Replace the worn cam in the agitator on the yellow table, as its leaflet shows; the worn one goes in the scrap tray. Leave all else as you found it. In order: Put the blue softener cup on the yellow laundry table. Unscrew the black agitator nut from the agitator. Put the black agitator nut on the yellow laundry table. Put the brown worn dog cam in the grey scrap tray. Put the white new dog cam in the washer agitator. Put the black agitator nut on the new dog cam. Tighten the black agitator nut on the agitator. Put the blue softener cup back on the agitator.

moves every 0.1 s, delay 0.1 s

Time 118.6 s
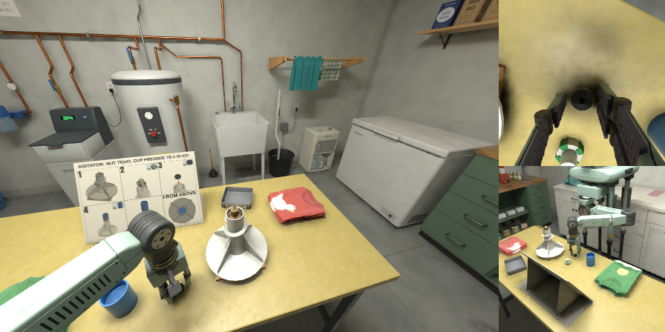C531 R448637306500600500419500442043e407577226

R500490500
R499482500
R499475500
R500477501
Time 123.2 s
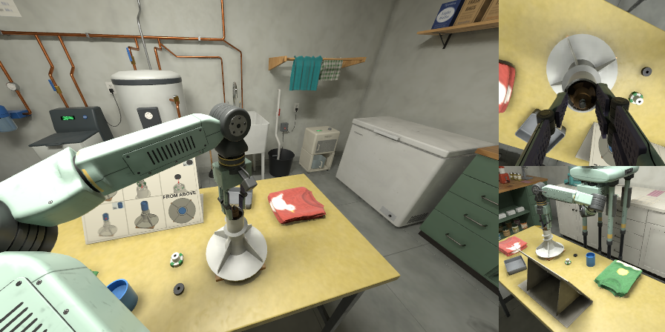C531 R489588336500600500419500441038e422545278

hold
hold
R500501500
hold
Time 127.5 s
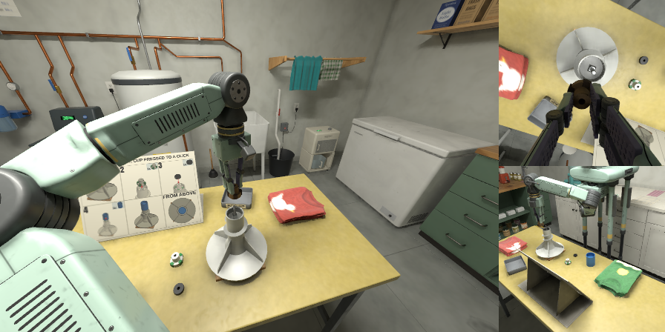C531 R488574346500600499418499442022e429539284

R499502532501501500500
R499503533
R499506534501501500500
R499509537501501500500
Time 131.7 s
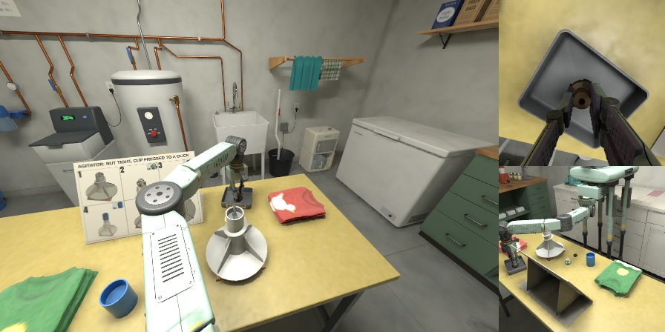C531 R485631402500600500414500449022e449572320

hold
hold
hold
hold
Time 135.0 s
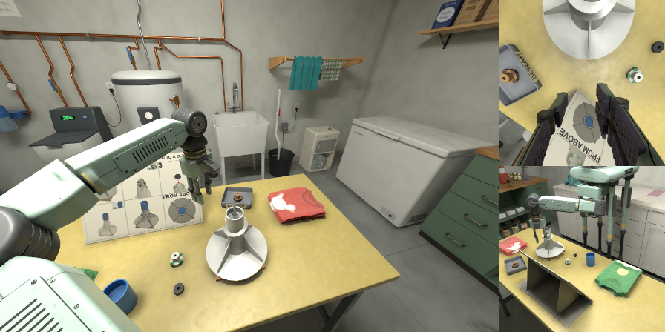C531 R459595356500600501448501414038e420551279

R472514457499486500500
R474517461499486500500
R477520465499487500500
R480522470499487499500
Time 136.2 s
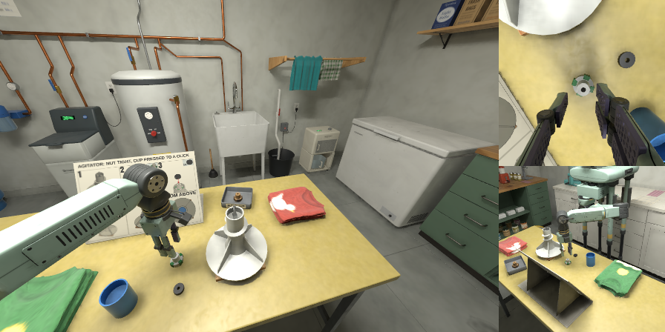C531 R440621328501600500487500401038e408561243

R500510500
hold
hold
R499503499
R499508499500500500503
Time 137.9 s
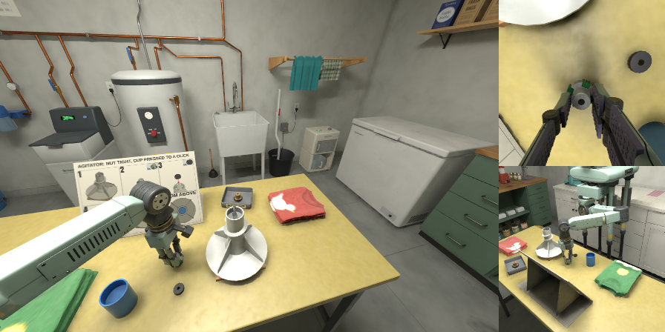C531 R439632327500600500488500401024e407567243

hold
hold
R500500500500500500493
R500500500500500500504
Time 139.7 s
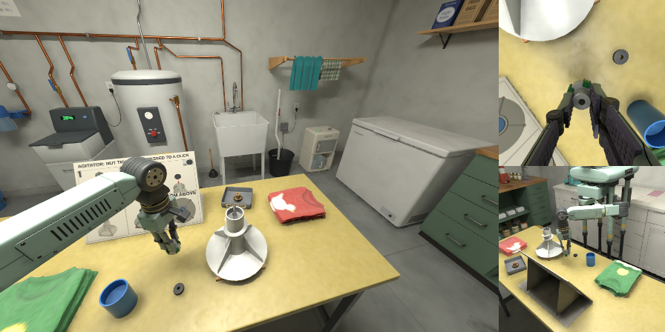C531 R440614327500600500477500403022e409559243

R510468502500508500500
R512468502499508500500
R512468502499508500500
R513468503500508500500
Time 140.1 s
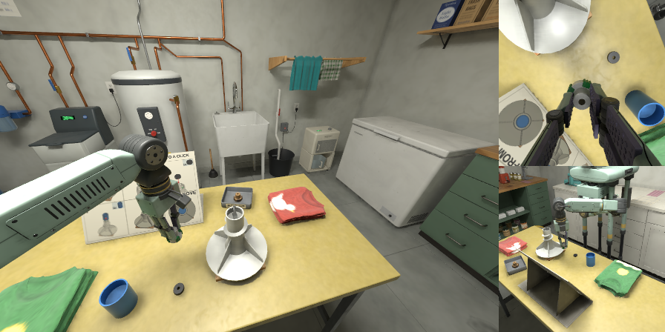C531 R445600328500600499466500406022e411554246

R514468502500509500500
R515471502500509500500
R517473502500510500500
R519475503500510500500
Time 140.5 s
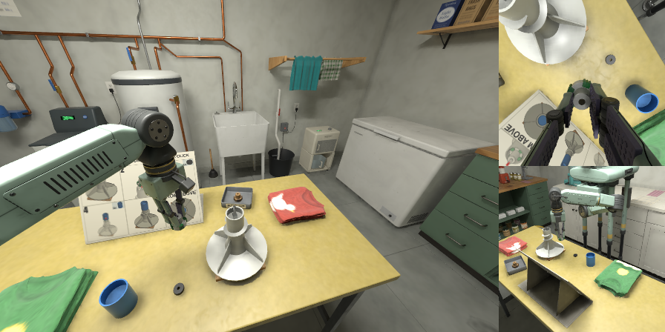C531 R450588329500600500455500411022e413549250

R522476504500511500500
R524478504500511500500e509486516
R527479504500511500500
R529479504500511500500
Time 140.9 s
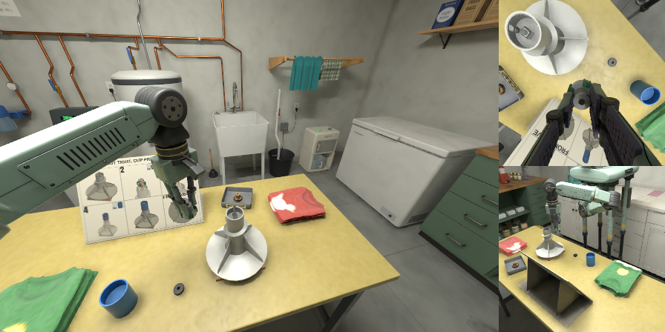C531 R459578331499600500441500419022e416545256

R529483505500511499500
R528486505500511499500
R527491505500510500500
R526495505500509500500
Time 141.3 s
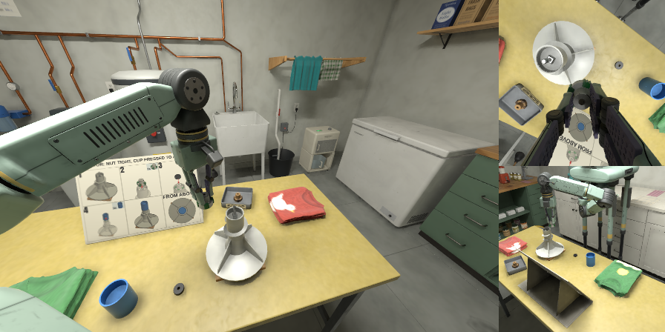C531 R471571333500600500429500429022e420540264

R525499505500508500500
R524502505500507500500e509495514
R522505504500506500500
R520506503500505499500
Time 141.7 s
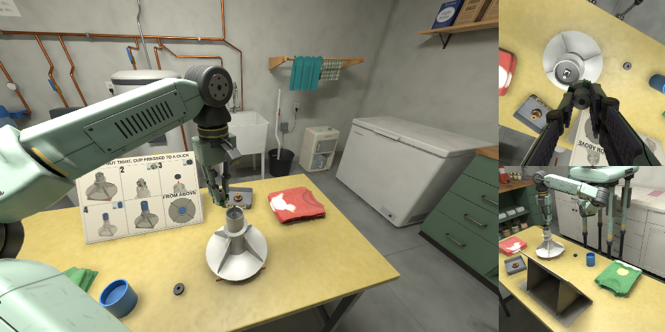C531 R481571335499600500422499437022e423538271

R518506503500504499500e502507517
R516506503500504500500e500514521
R510505502
hold
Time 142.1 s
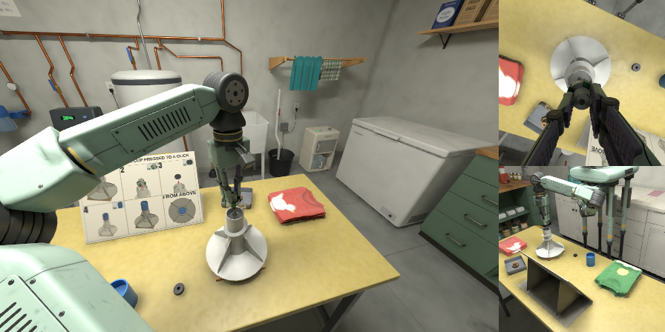C531 R488574336500600500418499443022e425540278

hold
hold
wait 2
R500502500
R500504500
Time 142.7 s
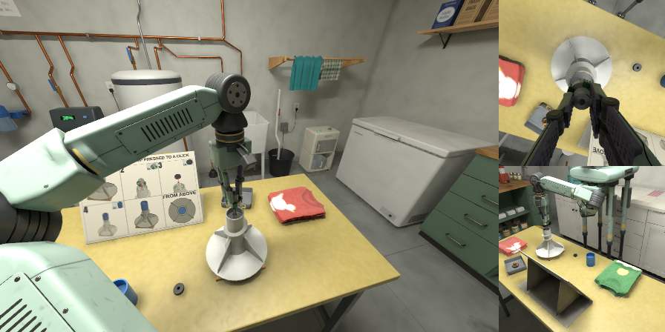C531 R489574336500600500418499443022e425541279

R500506501
R501506501
R501506500
R500506499
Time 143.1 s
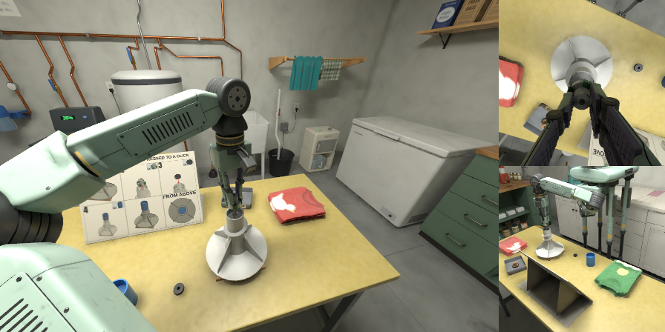C531 R489576336500600500418499442022e425542279

R499506500
R500505500
R501504500
R501504499
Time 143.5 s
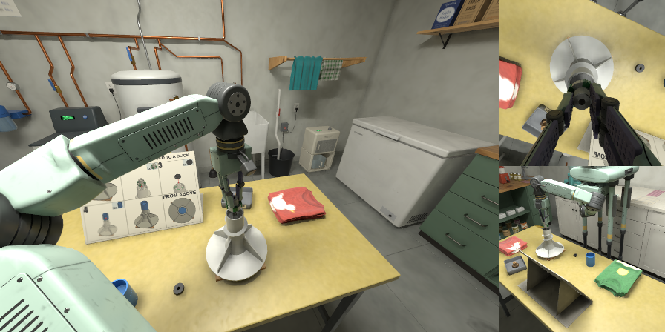C531 R489578336500600500418499442022e424543279

R500504499
R499504500
R499504501
R500504501
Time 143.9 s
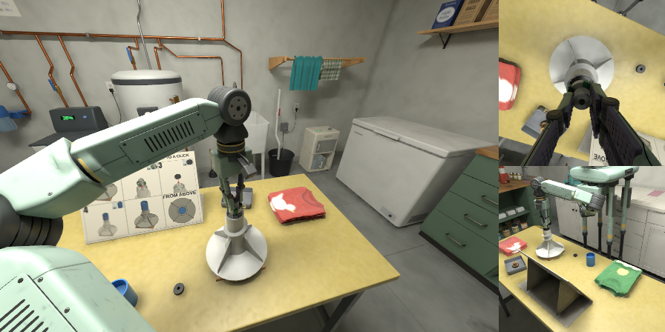C531 R489580336499600500418499443022e424544279

R500504500
R500505499
R500505499
R501504500
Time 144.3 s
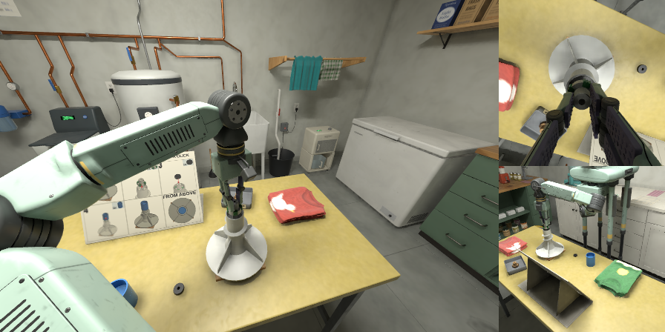C531 R489582336500600500418499442022e423545279

R501504500
R501504500
R501504500
R500503500
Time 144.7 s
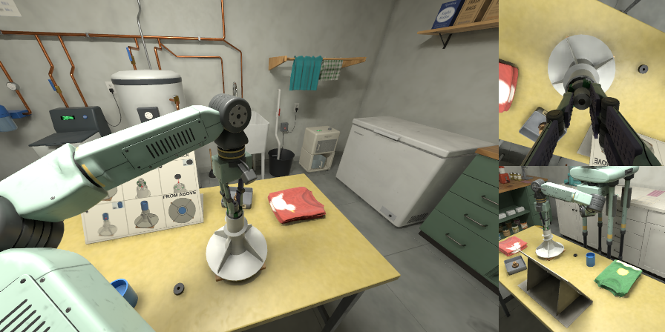C531 R489584336499600500418499443022e423545280

R500503500
hold
R501502500
R501503500
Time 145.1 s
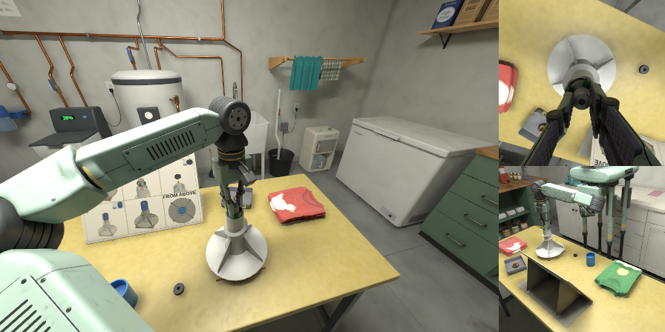C531 R489585336499600500418499443022e423546280

R501504500
R501504500
R501503500
R501504500
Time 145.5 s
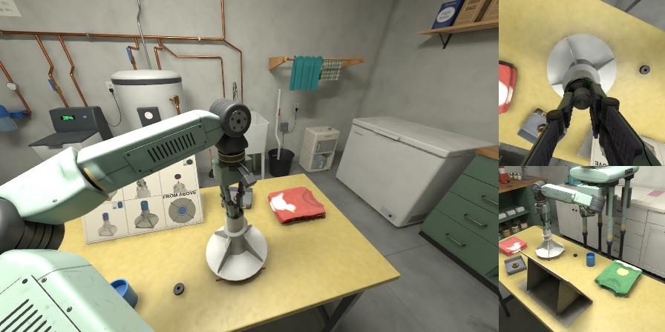C531 R489586336499600500418499442022e422546280

R501504500
R501504500
R501503500
R501503499
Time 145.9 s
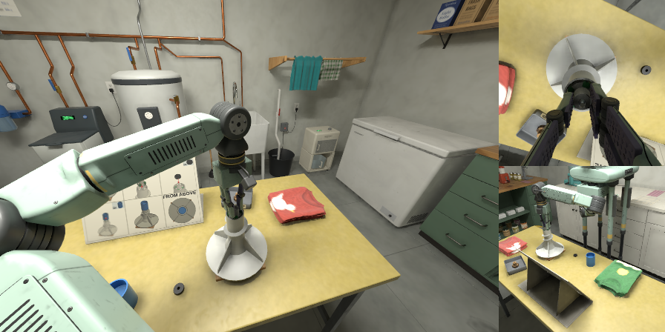C531 R489587336499600500418499442022e422547280

hold
R501502500
R501502500
R501502500
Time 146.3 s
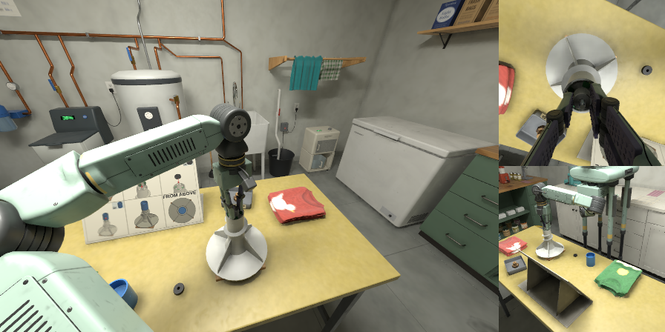C531 R489588336499600500418499442022e422547280

hold
hold
R500500500
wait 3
R500500500500500500516
hold
hold
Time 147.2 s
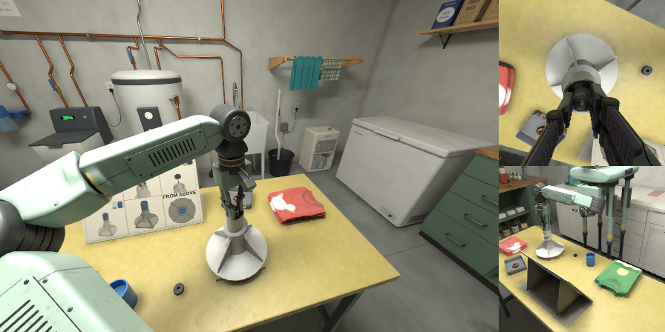C531 R489588336499600500418499442022e422548280

hold
hold
hold
R501497500
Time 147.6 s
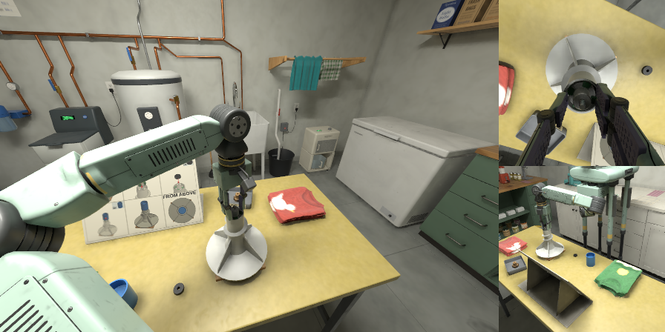C531 R489588336499600500418499442038e422548280

R501491500
R501483500
R501476499
R501477499
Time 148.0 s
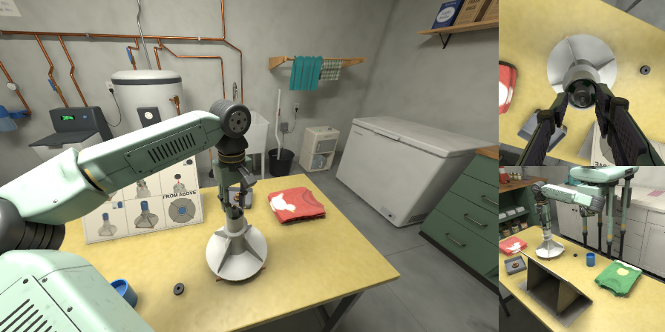C531 R489585336499600500418499442038e423546280

R500486499
hold
hold
hold
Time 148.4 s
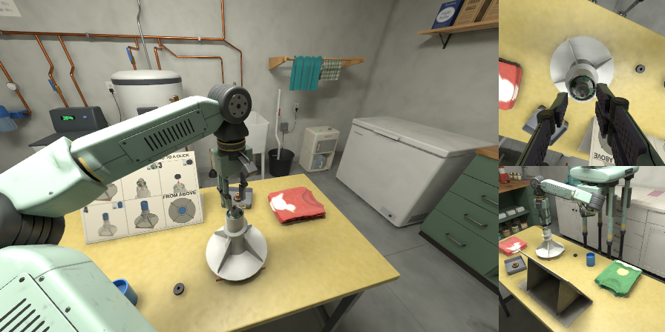C531 R489579336500600500418499443038e424544280

hold
R492500497500498500504
R485501494500495500500
R479501491500493499500
R478502490500492500500
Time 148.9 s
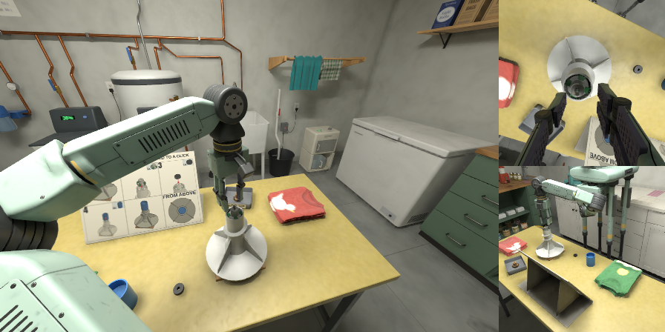C531 R486579334500600500420499440042e422544277

R475502488500492500500
R475503486500491500500
R474503485500490500500e490503471
R475505484500489500500
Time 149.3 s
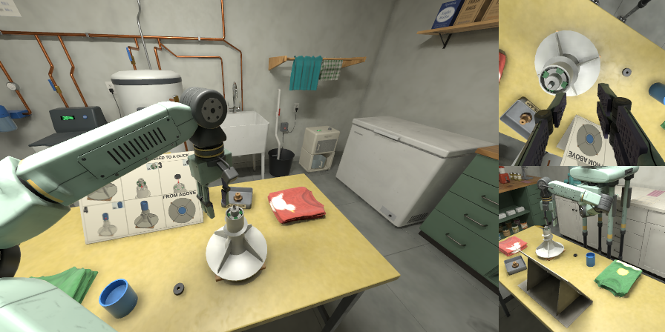C531 R477580330500600500428500431042e417547268

R476508484499487500500
R476513483499486500500
R475519481499485500500
R476523480500486501500
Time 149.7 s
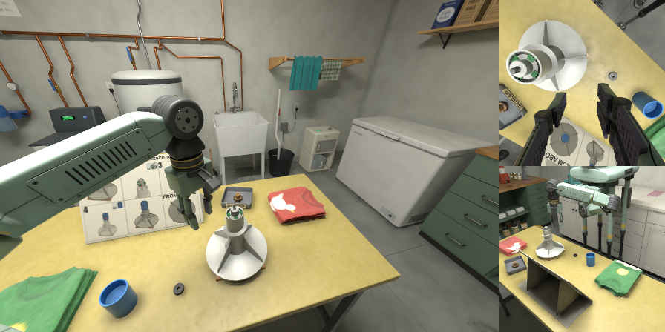C531 R467583323500600500441500419042e413549255

R477528480500485501500
R479531481500485500500
R481534483500485500500e496515468
R485533485500486500500
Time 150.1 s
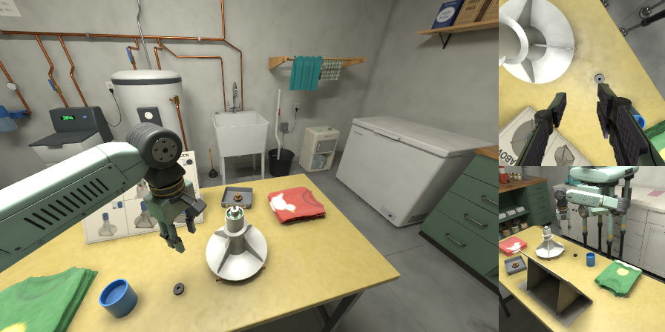C531 R457594315500600500459500409042e410556242

R488533488499486500500
R490531490500487500500
R491531492500489500500
R493530493500490500500
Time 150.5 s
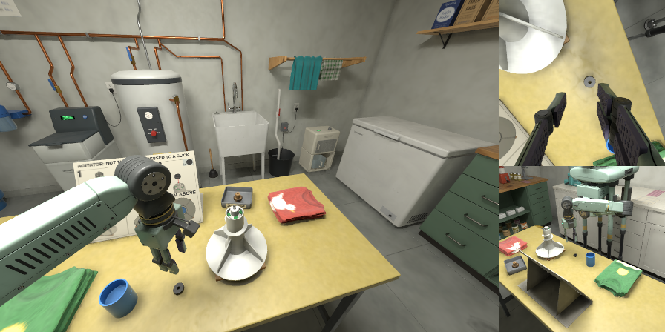C531 R452607310500600500478500402042e409561232

R495530495500491500500
R496529496500491500500
R498527496500492500500
R498525496500493500500
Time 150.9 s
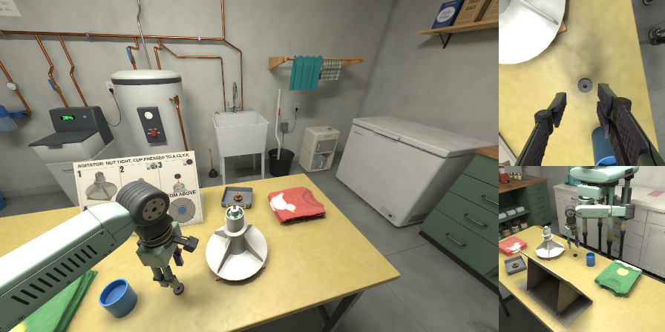C531 R450620307501600500491500400042e409566228

R499522497500494501500
R499519498500495501500
R500511499500497500500
hold
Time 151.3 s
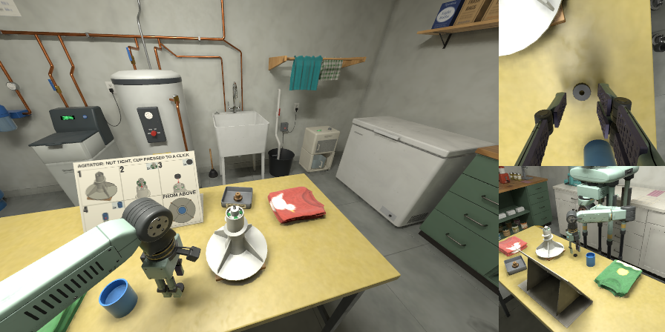C531 R449629306500600499500499400042e408570226

R500500500
hold
R500501500
R498504500
R497508500500500500503
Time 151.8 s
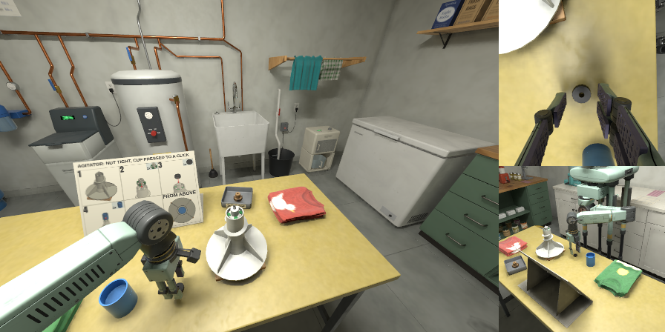C531 R449631306500600499501499400042e408571226

R498510501
R499512500500500500497
R500511500
R500510500
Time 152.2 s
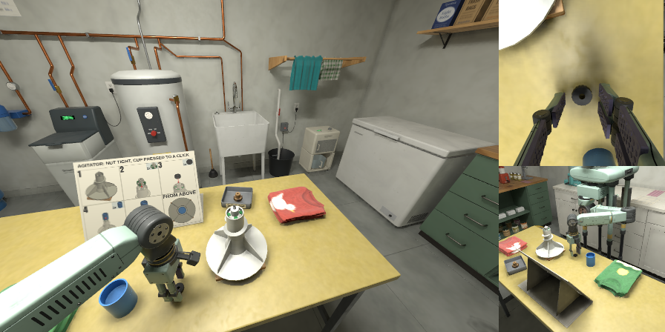C531 R448634306500600499501499400045e408572226

R500507500
R500504500
hold
hold
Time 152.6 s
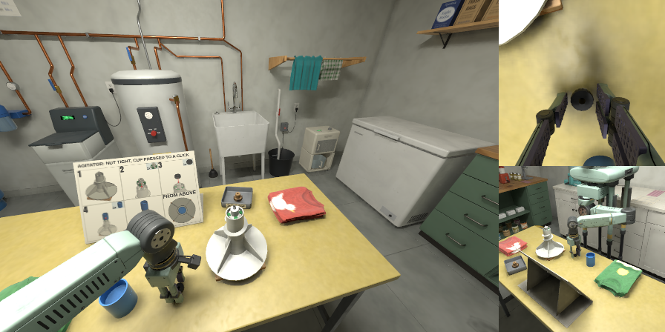C531 R448638306500600499501499400039e408574226

R500500500500500500485
hold
hold
hold
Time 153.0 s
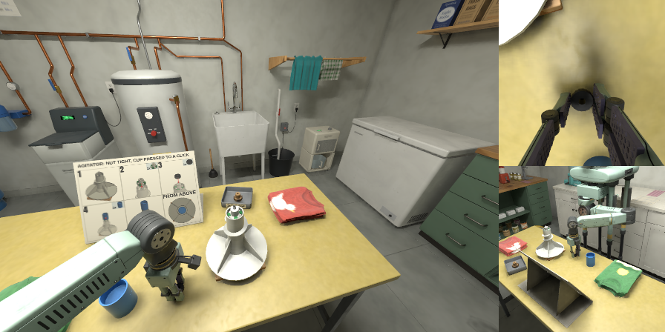C531 R448638306500600499501499400029e408574226

hold
hold
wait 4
R501492500500496500500
R501484501500492500500
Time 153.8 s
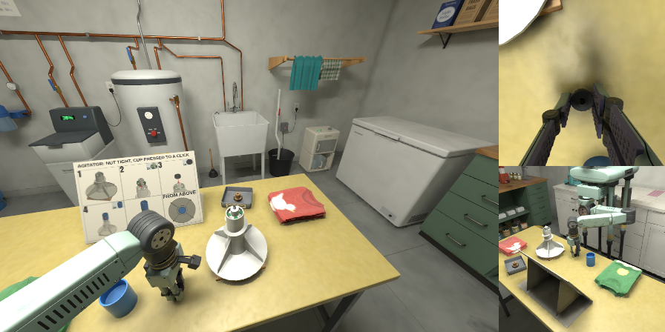C531 R448637306500600499502499400028e408574226

R501479501500486500500
R501478501500482500500
R502477502500480500500
R503476503500481500500
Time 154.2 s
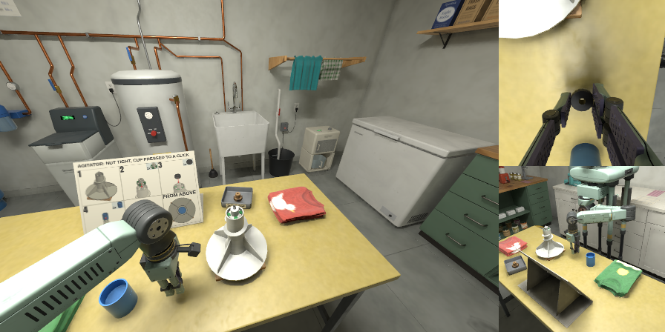C531 R449629306500600500523500403028e409569226

R503475503500481500500
R502474503500480500500
R503473503500480500500
R504472503500480500500
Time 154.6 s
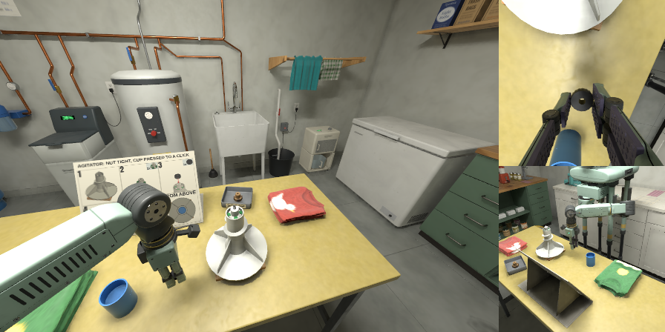C531 R450618308500600500549500413028e410561227

R505471504500480500500
R506470504500480500500
R506471505500481500500e503488508
R507471506500481500500e501492510
